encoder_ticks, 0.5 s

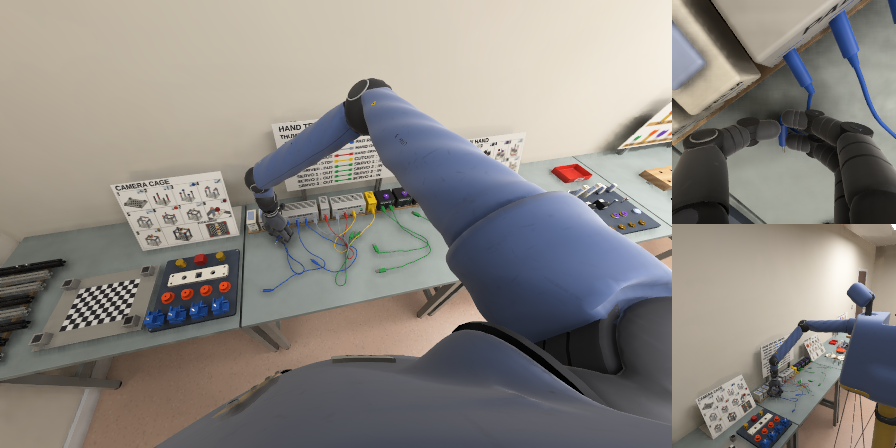R joints 88 0 -128 79 -52 5 -61, 759 116 14, 0 0 -100, -61 -79 0, 3, tips 0 -16 159, 15 6 161, -15 13 159. Torso joints 867. Base. Head -12 52. Camera 132 -18 875, 60 -13 -79, -21 -98 0
3050,2049,594,2942,1452,2100,1349,3,0,-16,159,15,6,161,-15,13,159,867,0,0,2048,1912,2639

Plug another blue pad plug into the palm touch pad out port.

3060,2057,606,2961,1441,2098,1373,0,0,-6,154,15,-3,156,-15,6,156,867,0,0,2048,1912,2639
